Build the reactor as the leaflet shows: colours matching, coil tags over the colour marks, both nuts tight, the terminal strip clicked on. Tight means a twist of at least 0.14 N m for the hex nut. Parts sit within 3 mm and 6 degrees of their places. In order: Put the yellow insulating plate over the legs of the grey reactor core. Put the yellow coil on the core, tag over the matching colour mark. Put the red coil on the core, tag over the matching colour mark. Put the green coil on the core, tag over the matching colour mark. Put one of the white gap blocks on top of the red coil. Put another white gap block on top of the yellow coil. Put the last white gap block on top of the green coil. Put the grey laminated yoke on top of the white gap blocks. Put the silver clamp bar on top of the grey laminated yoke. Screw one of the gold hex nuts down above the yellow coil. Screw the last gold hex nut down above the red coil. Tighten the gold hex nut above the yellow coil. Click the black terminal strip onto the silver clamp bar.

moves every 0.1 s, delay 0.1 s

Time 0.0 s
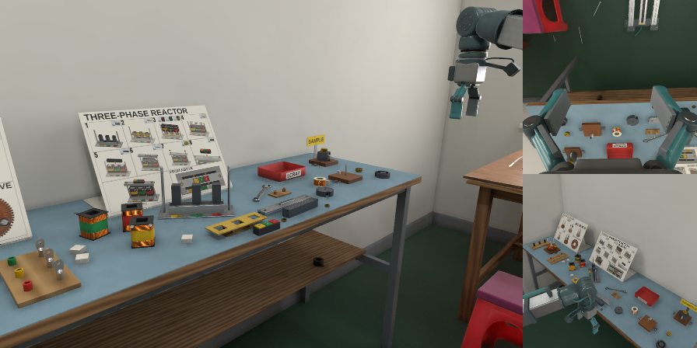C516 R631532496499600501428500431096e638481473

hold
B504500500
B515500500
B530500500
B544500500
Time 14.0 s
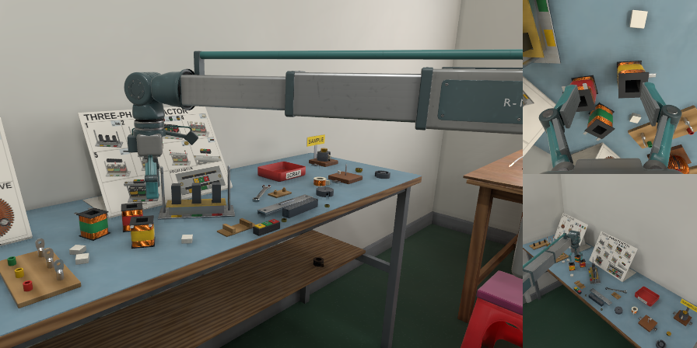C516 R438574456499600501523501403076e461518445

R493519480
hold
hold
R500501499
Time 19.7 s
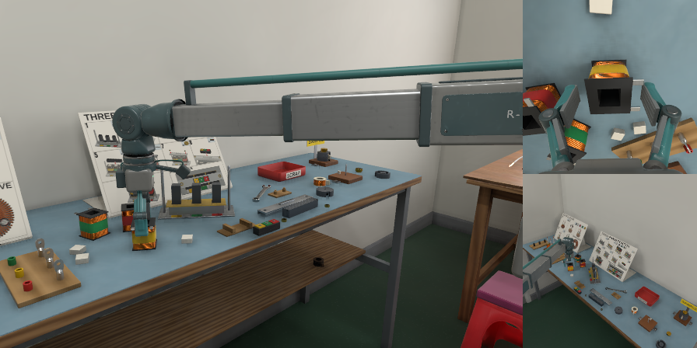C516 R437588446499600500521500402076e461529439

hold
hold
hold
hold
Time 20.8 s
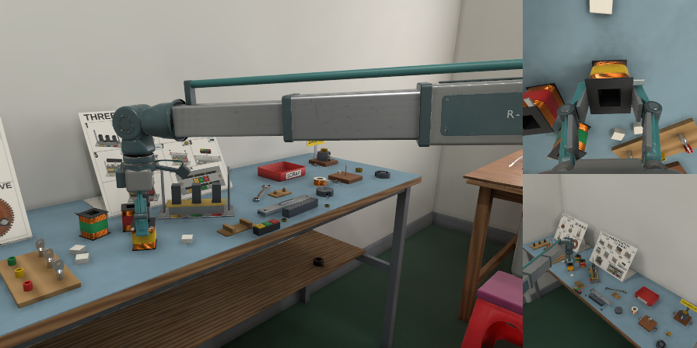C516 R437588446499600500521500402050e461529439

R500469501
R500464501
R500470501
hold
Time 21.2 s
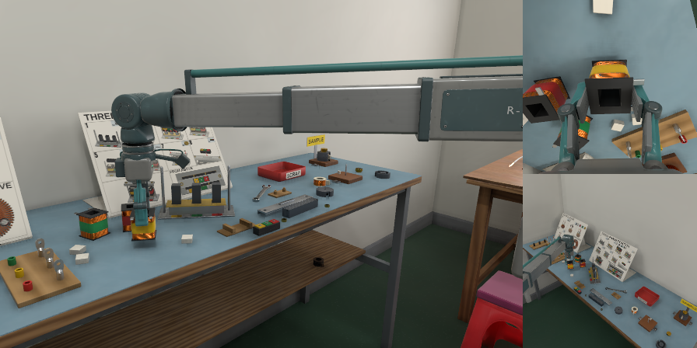C516 R437579446499600500521500402050e461520439

hold
R500497500
hold
hold
hold
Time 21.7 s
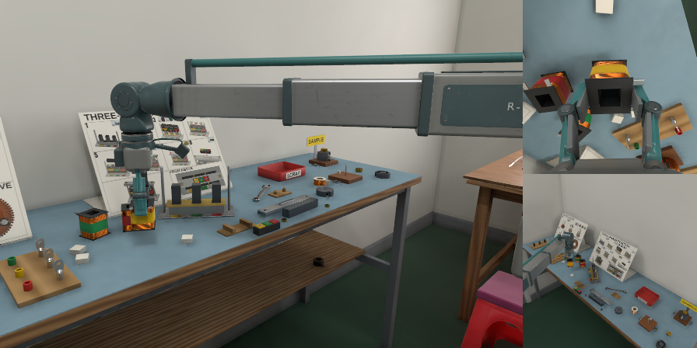C516 R437577447499600500521500402050e461519439

hold
hold
R501498499
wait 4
R501484502
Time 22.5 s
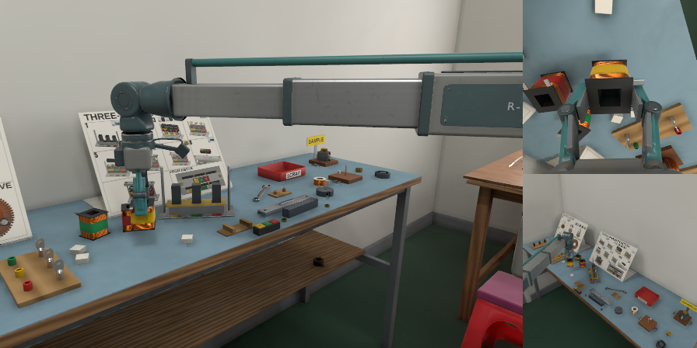C516 R437577446499600500521500402050e461519439

R502469506
R502454517500501500500
R502448529
R502450542500502500500
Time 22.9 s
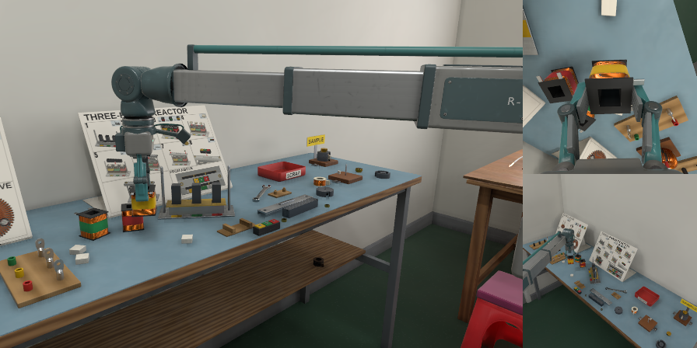C516 R438565451499600500520500402050e462509443

R504454552
R507462560500502500500
R509469564500502500500
R511476565500502500500
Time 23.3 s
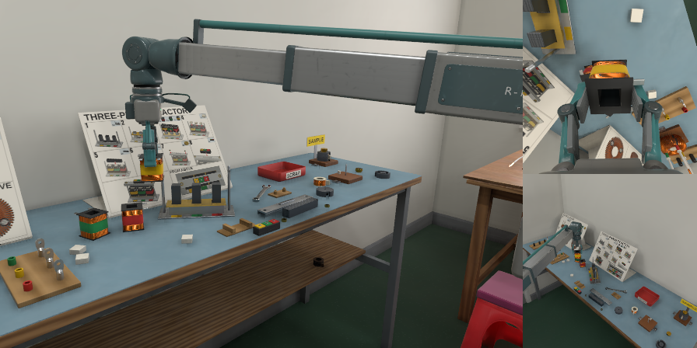C516 R440552469499600499518500402050e463497459

R511484566501502499500
R511497566
R509510562
R507527544500501500500
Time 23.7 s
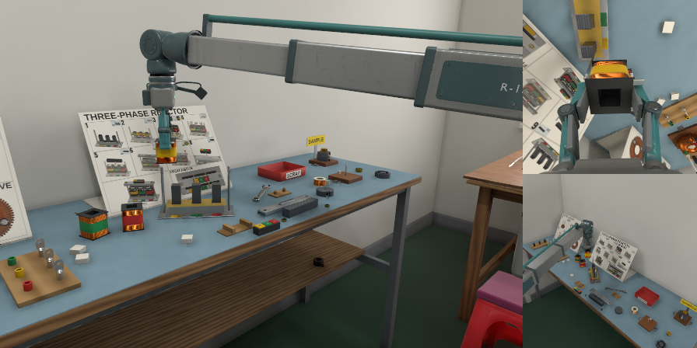C516 R443550490500600500517500401050e465495478

R504539525
R503542508
R503536502
R502524500
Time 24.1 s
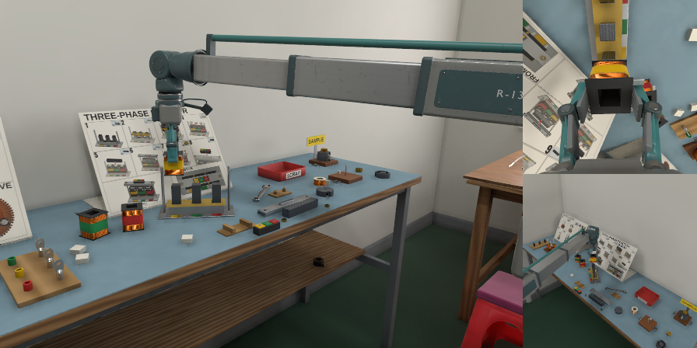C516 R444563496500600500516500401050e466506484

hold
hold
hold
hold
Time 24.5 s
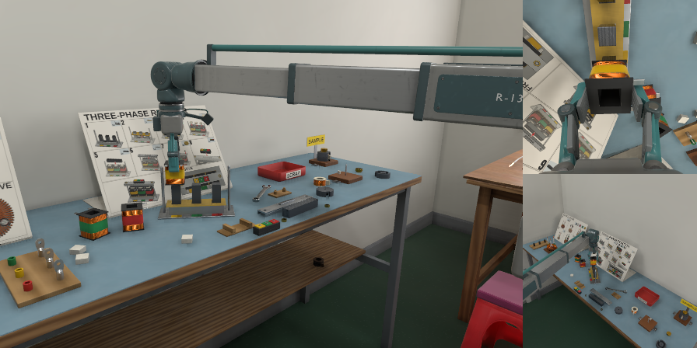C516 R444566496500600500516500401050e466509484

R501500501
R501502501
R501505501
R501506501
R501506500
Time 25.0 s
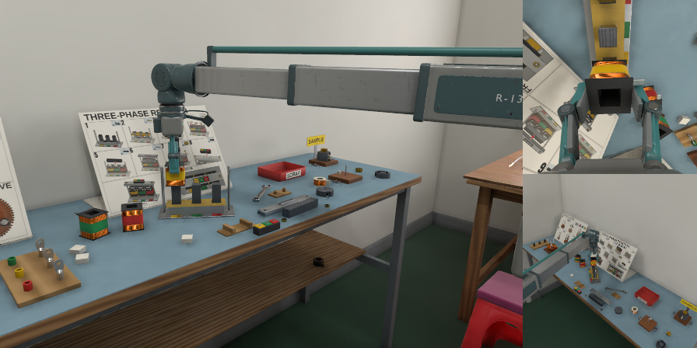C516 R445567497500600500516500401050e466511484

R500504500
R500502500
hold
hold
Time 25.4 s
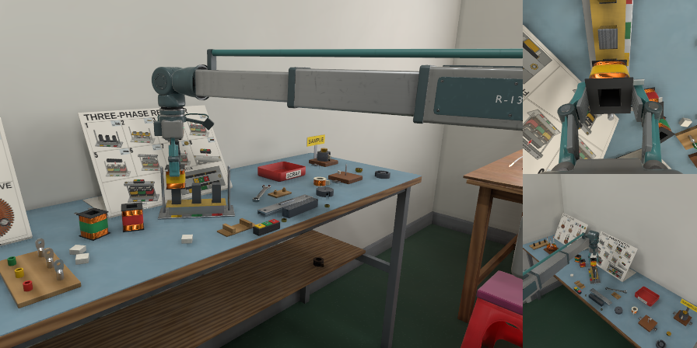C516 R445569497500600500516500401050e466512484

hold
R501508499
R501518499
R500526499
R499527500
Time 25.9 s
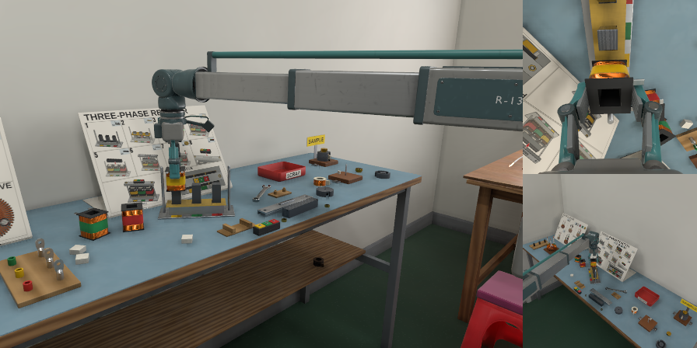C516 R445572497500600500516500401050e466516484

R499522500
R499515500
R499508500
hold
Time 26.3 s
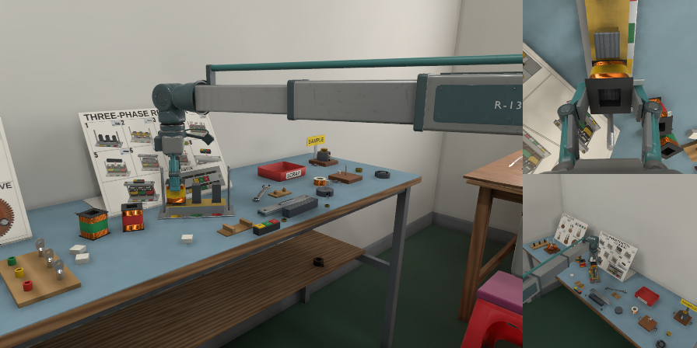C516 R444580497500600500516500401050e466522484

hold
hold
R500501500500500500515
R500501500500500500514
hold
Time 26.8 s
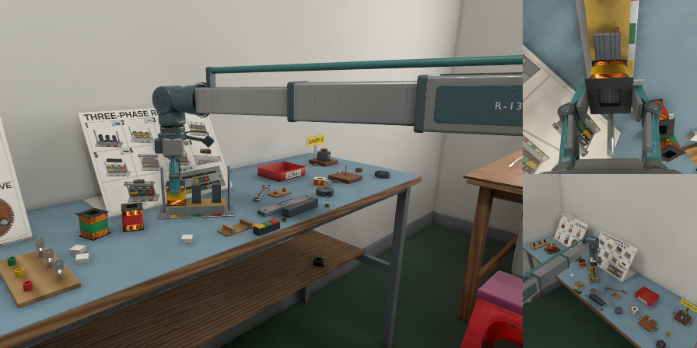C516 R444580497500600500516500401050e466523484

hold
R500500500
hold
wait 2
R500485500
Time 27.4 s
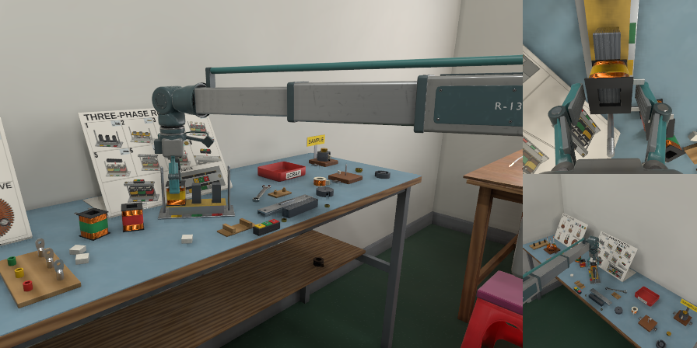C516 R444581497500600500516500401064e466523484

R499470499500498500512
R494454495500484500500
R489449490500468500500
R482456481500454500500
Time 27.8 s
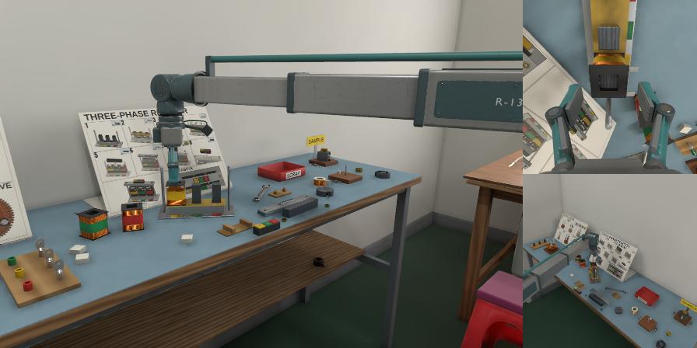C516 R443569495500600500530500405076e464512483

R478470473500446500500
R474487467500442500500
R472502465500440500500
R472514466500440500500
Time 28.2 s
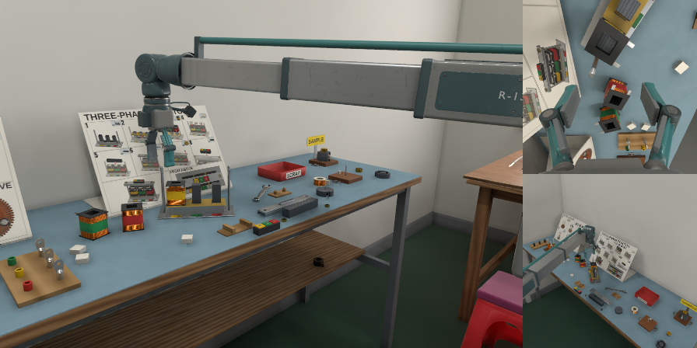C516 R435562486500600500580500440076e457506474

R473522467500440500500
R474530468500442500500
R475534470499445500500
R481536476499454500500
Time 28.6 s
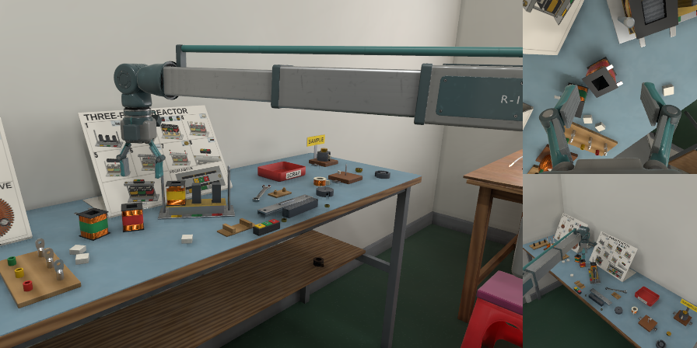C516 R426570475500600500600500502076e449514465

R486534483499465500500
R493524490500479500500
hold
hold
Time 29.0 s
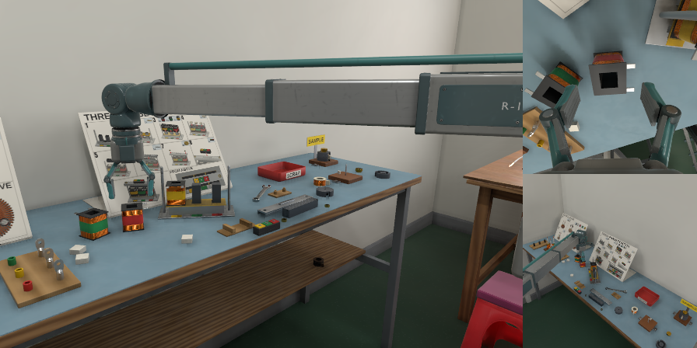C516 R423579471501600499595499532076e446521461

hold
R500501500
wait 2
R501510501
R501519502500499500500
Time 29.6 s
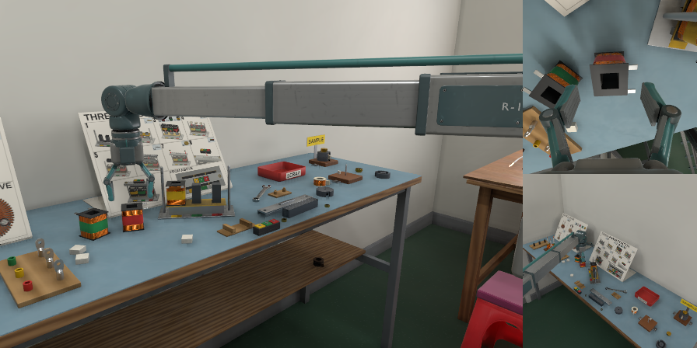C516 R423579471501600500594500533076e446522461

R501525502
R500523501
R500517500
R500511500
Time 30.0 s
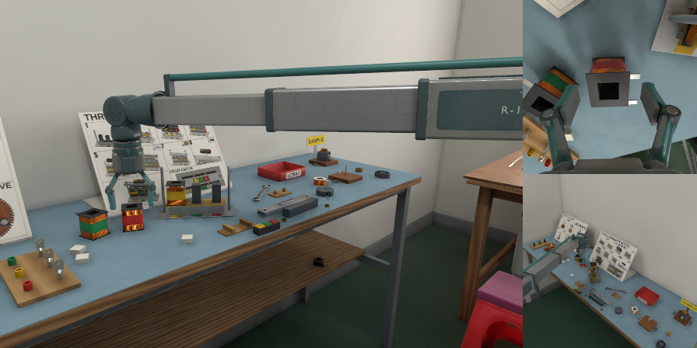C516 R423587471501600500594499534076e446529462

hold
hold
hold
R500500500500500500461
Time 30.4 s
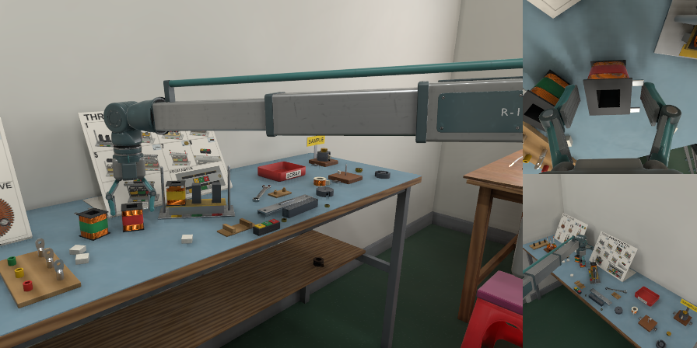C516 R423589471501600500594500534076e446530462

hold
hold
hold
hold
hold
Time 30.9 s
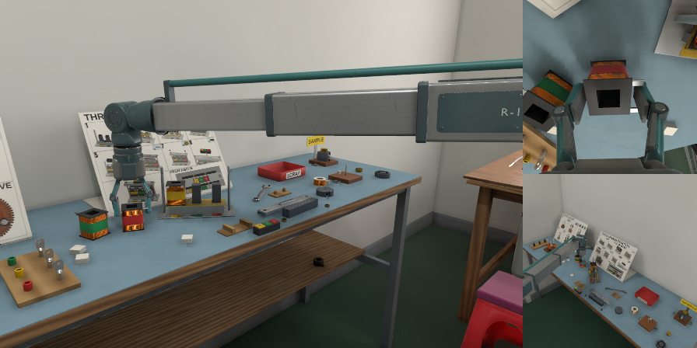C516 R423589471501600500594500534050e446530462

hold
hold
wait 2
R500491500
R500480500
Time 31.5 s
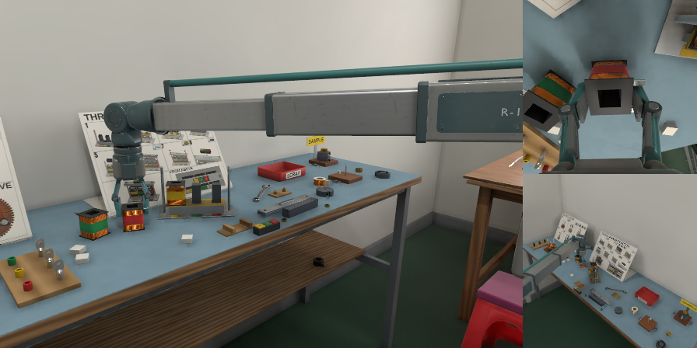C516 R423589471501600500594500534050e446530462

R501467500
R502461500
R502468500
R501480500
